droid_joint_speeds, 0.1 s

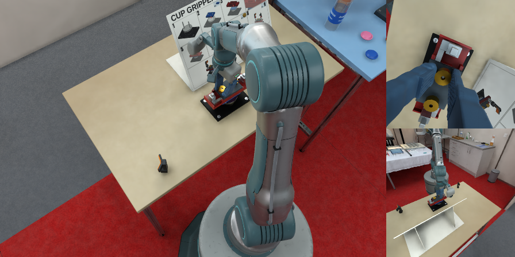R joints 11 18 113 0 48 59, 496 -88 106, 0 0 -100, 93 36 0, 24. Torso joints 125. Base. Camera -38 217 991, 42 -16 -89, -36 -93 0

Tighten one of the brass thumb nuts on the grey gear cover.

[0.01, -0.04, 0.05, 0.00, -0.02, -0.01, 1.00, 0.000, 0.000, 0.000, 0.00]
